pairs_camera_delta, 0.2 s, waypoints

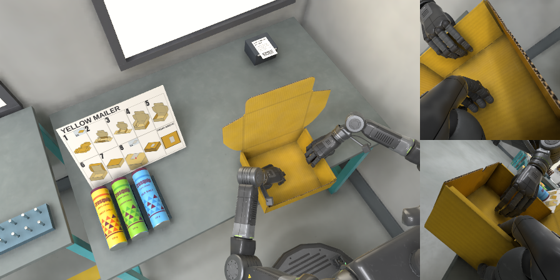R 432 87 1408, -11 54 83, -87 36 -34, 18, tips 16 34 125, 23 68 125, 4 66 123, -13 62 118, -29 59 109. L 242 183 1382, 3 47 88, -88 43 -20, 60, tips 15 -9 124, 21 -84 125, 4 -85 125, -13 -84 122, -28 -87 109. Base. Camera 2112, -4 -47 -88

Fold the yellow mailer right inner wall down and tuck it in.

R: position x=+2 y=+0 z=+2 rotation rx=-0.3 ry=+0.3 rz=+1.1 grip=-15 thumb thumb_x=+1 thumb_y=+23 thumb_z=-8 index index_x=-1 index_y=-6 index_z=+0 middle middle_x=+1 middle_y=-10 middle_z=-3 ring ring_x=+1 ring_y=-12 ring_z=-6 little little_x=+5 little_y=-9 little_z=-4 | L: position x=-3 y=+6 z=+6 rotation rx=-1.2 ry=-1.1 rz=+0.6 grip=-2 thumb thumb_x=+0 thumb_y=+0 thumb_z=+0 index index_x=+1 index_y=-1 index_z=+0 middle middle_x=+0 middle_y=+6 middle_z=+1 ring ring_x=+0 ring_y=+0 ring_z=+0 little little_x=+0 little_y=+0 little_z=+0 | base forward=+0 left=+0 turn_left=+0.0
